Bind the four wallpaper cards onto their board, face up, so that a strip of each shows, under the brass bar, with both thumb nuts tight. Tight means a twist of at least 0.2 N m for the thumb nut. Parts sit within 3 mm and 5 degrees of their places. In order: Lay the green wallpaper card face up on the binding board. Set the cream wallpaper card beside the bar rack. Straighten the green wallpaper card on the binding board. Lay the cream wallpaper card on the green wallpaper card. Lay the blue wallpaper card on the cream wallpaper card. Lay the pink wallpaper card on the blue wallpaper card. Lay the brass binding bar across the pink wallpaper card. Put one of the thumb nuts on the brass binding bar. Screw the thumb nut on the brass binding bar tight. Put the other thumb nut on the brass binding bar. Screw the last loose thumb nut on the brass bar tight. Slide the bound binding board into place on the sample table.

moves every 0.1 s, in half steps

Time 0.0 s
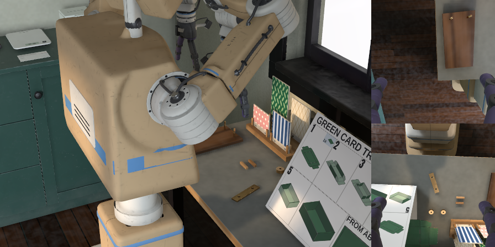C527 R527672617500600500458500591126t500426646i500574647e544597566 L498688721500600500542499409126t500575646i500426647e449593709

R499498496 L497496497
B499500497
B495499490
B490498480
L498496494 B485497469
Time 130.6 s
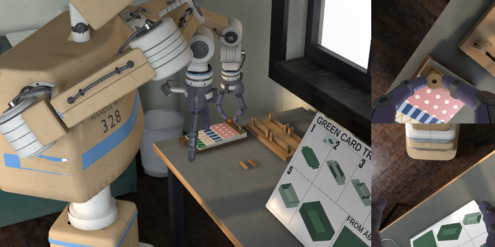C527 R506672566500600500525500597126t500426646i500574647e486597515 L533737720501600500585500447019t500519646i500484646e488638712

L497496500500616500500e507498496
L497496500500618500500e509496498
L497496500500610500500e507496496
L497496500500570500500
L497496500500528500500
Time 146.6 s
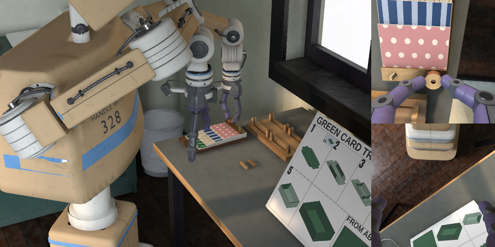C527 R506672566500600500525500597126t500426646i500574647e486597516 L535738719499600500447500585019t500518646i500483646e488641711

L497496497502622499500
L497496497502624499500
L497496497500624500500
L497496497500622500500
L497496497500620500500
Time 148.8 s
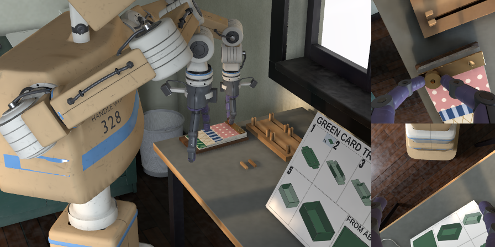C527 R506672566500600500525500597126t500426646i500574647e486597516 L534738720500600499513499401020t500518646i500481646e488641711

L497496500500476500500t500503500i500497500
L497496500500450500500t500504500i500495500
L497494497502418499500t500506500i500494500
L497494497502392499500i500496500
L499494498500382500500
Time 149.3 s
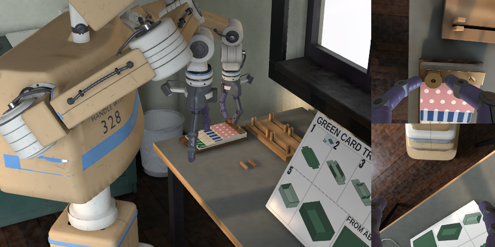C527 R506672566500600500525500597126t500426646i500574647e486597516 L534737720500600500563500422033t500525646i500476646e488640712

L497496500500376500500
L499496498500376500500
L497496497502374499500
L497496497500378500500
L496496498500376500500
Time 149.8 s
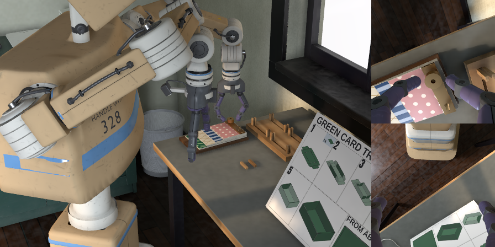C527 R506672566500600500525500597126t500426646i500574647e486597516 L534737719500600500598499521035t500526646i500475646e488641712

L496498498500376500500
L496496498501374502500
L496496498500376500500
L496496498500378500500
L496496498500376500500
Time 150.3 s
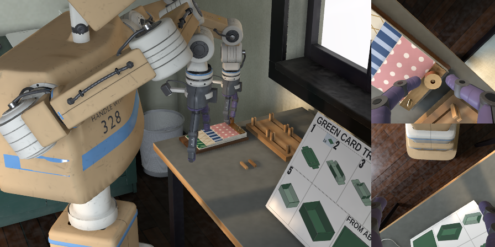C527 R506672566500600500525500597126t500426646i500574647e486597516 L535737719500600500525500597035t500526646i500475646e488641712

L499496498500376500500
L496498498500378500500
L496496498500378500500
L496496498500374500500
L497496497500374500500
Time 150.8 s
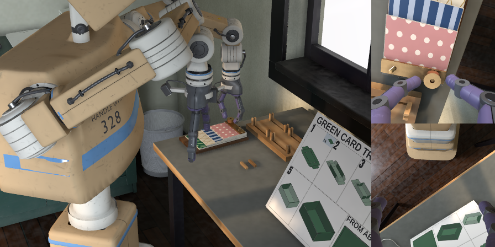C527 R506672566500600500525500597126t500426646i500574647e486597516 L535737720499600500425499566035t500526646i500475646e487642712

L497496497500376500500
L496496498500376500500
L496496498500376500500
L496496498500374500500
L497496500500378500500
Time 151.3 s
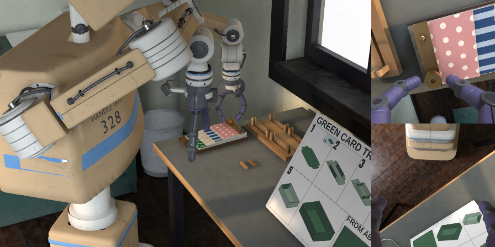C527 R506672566500600500525500597126t500426646i500574647e486597516 L535737720499600499407499463035t500526646i500475646e487643712

L497498500500376500500
L496496498500376500500e504502499
L496496498502386499500
L496494498502426499500
L496496498500468500500
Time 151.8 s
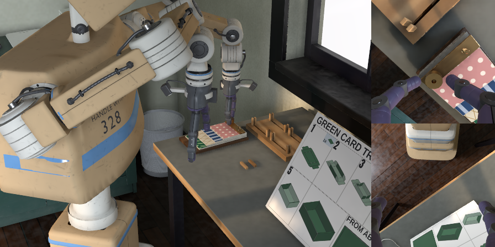C527 R506672566500600500525500597126t500426646i500574647e486597516 L534737721500600499478499402035t500526646i500475646e487642712

hold
hold
L497498497t500495500i500505500
L498498494
Lt500495500i500505500
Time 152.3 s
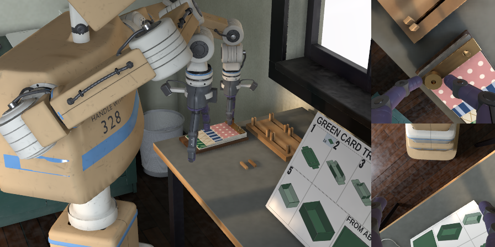C527 R506672566500600500525500597126t500426646i500574647e486597516 L534738720500600499481499402028t500522646i500478647e488643711

Lt500495500i500505500
Lt500495500i500505500
Lt500495500i500500499
L496498498t500498499i500503499
Lt500495498i500509497
L497496500500504500500t500492496i500515495
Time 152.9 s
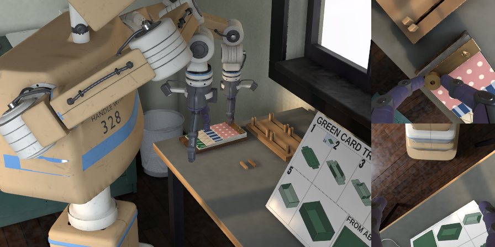C527 R506672566500600500525500597126t500426646i500574647e486597516 L535738720500600499481499402020t500518646i500481646e488643711

L496496498500528500500t500490496i500516494
L496496498502556499500i500515495
L496496498502588499500i500514495
L496496498500610500500
L496496498500618500500
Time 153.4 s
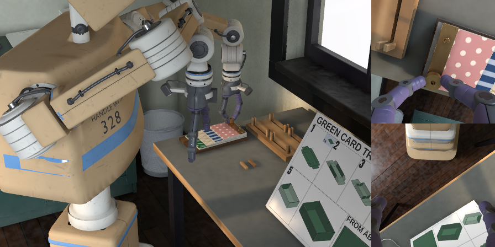C527 R506672566500600500525500597126t500426646i500574647e486597516 L535738720500600499423499436019t500517646i500482646e488643711

L496496498500624500500
L496496498500622500500
L497496500500624500500
L496496501500624500500
L497496500500622500500
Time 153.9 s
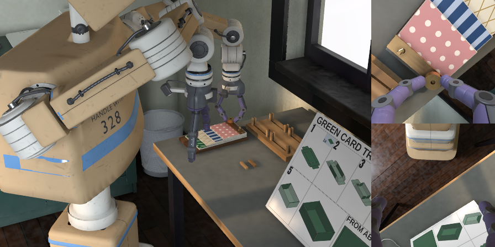C527 R506672566500600500525500597126t500426646i500574647e486597516 L535738720499600500408499539019t500517646i500482646e488642711

L497496500500622500500
L497496500500622500500
L497496500499624498500
L499496498499624498500
L499496498502624499500
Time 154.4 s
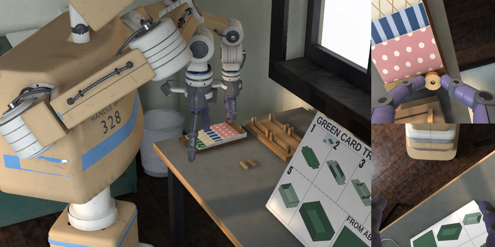C527 R506672566500600500525500597126t500426646i500574647e486597516 L535738719500600500492500600019t500517646i500482646e488642711

L499498498502622499500
L499496498500624500500
L499496498500624500500
L497496497500622500500
L497496497500622500500
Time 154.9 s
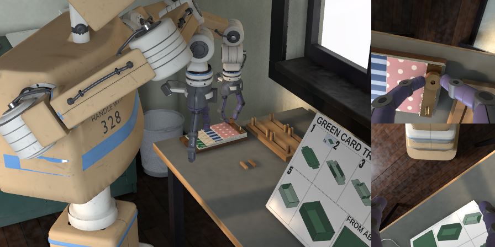C527 R506672566500600500525500597126t500426646i500574647e486597516 L534738719500600500585500553019t500517646i500482646e488642711

L497498497500624500500
L497498497502624499500
L497496497499624498500
L497496497499624498500
L495498497500622500500
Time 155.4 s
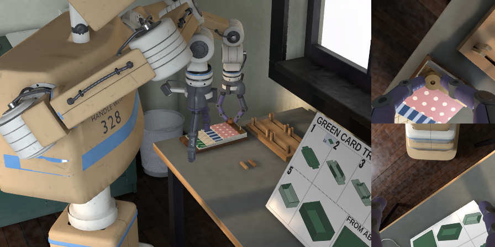C527 R506672566500600500525500597126t500426646i500574647e486597516 L534738720500600500591499459019t500517646i500482646e488642711

L495496497500624500500
L495496497500622500500
L495496497500614500500
L495496497500574500500
L495496497500530500500
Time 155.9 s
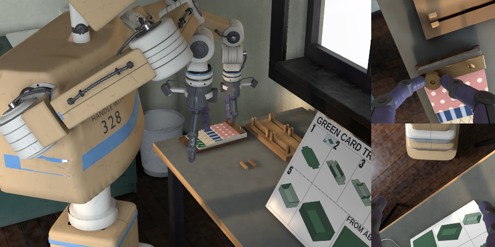C527 R506672566500600500525500597126t500426646i500574647e486597516 L534738720500600500516500401019t500517646i500482646e488641711

hold
L496496498
hold
Lt500493498i500511497
L496496498500498500500t500498499i500504499
L496496498500494500500t500501500i500499500
L496496498500474500500t500503500i500497500
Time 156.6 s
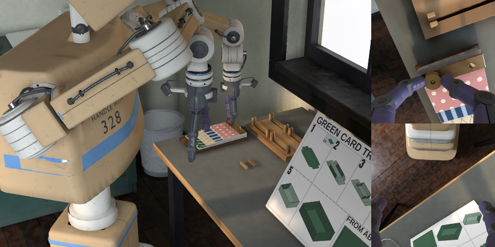C527 R506672566500600500525500597126t500426646i500574647e486597516 L534738720500600499516499401021t500518646i500481647e488641711

L496496498500450500500t500505500i500495500
L497494500502420499500t500507500i500494500
L497494500502394499500t500505500i500496500
L497494500500382500500
L497496500500378500500
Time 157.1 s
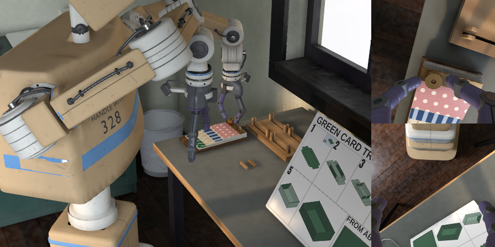C527 R506672566500600500525500597126t500426646i500574647e486597516 L534737720500600500579500438034t500526646i500475647e488641711

L496496498500380500500
L496496498502380499500
L497494497502380499500
L497496497500380500500
L496496498500380500500
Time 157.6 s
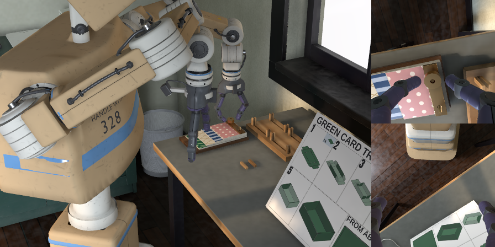C527 R506672566500600500525500597126t500426646i500574647e486597516 L534737719500600501592499539034t500526646i500475647e488642711

L496496498500382500500
L496496498500378500500
L496496498500378500500
L496498498500380500500e506500498
L496498498500382500500
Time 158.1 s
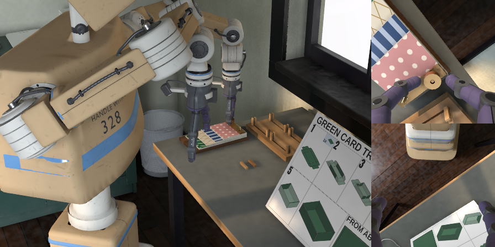C527 R506672566500600500525500597126t500426646i500574647e486597516 L535738719499600500509500600034t500526646i500475647e488642711

L499496498500382500500
L496496498500378500500
L496496498500378500500
L496496498500380500500
L497498497500380500500
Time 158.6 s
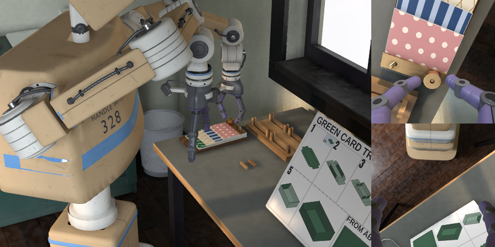C527 R506672566500600500525500597126t500426646i500574647e486597516 L535737720499600500418499557034t500526646i500475647e488642711

L497498497500380500500
L496496498500382500500
L496496498500380500500
L496496498502380499500
L497496497502386499500
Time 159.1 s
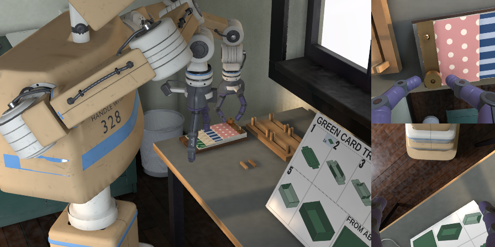C527 R506672566500600500525500597126t500426646i500574647e486597516 L535738720499600499411499455034t500526646i500475647e488642711

L496496498500426500500
hold
L496496498500496500500
hold
Lt500495500i500505500
L499496498
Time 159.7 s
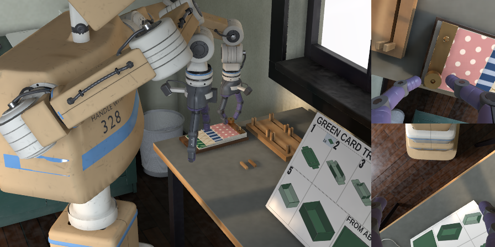C527 R506672566500600500525500597126t500426646i500574647e486597516 L535738720500600499430499429032t500525646i500476647e488643711

L499498498500502500500t500495500i500505500
Lt500495500i500505500
Lt500495500i500505500
Lt500501500i500505500
Lt500497499i500505498
Lt500493497i500510496
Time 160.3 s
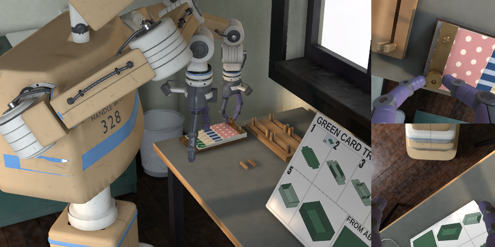C527 R506672566500600500525500597126t500426646i500574647e486597516 L535738720499600499429499429021t500520646i500482647e488643711

Lt500490496i500512495
L497496497502506499500t500492497i500509496
L497496497502528499500t500493498i500509497
L497496497500554500500
L497494497500580500500
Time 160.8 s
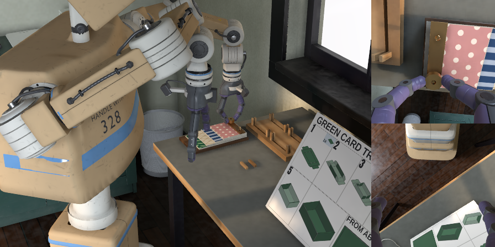C527 R506672566500600500525500597126t500426646i500574647e486597516 L535738720499600499413499450020t500519646i500482646e488643711

L497496497500598500500
L496496495500606500500t500492497i500511496
L495496497500608500500t500491497i500513495
L495496497500610500500t500490497i500514495
L496496498500608500500
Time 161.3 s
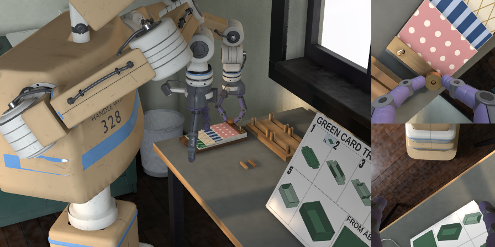C527 R506672566500600500525500597126t500426646i500574647e486597516 L536738719499600500405499532020t500519646i500483646e488642711

L496496498500610500500
L493496498500610500500
L493496498500608500500
L493496498500608500500
L495496497500608500500
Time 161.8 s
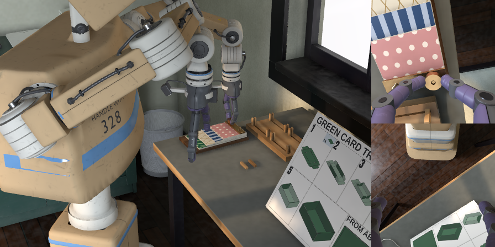C527 R506672566500600500525500597126t500426646i500574647e486597516 L535738719500600501482499598020t500518646i500482646e488642712

L493496498500608500500
L494496500500610500500
L496496498500602500500
L496496498500566500500
L496496498500528500500
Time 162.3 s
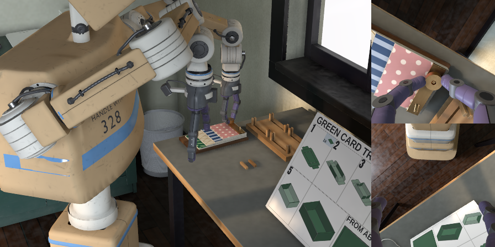C527 R506672566500600500525500597126t500426646i500574647e486597516 L534738719500600500556500583020t500519646i500483646e488641712

hold
hold
L496500498500528500500t500488495i500517493
L497502500500556500500t500480491i500529486
L497500500500566500500t500474487i500536480
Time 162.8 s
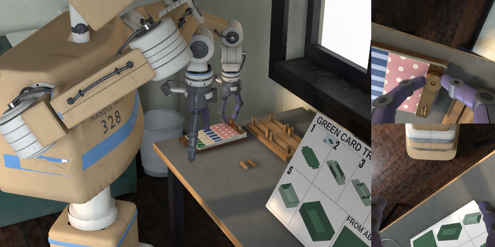C527 R506672566500600500525500597126t500426646i500574647e486597516 L534738719500600500571500571019t500518646i500483646e488642711

L497500497500560500500i500536479
L499498496500538500500i500536479
L499498496i500535480
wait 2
Lt500481492i500527487
Lt500493498i500510497
Lt500501500i500499500
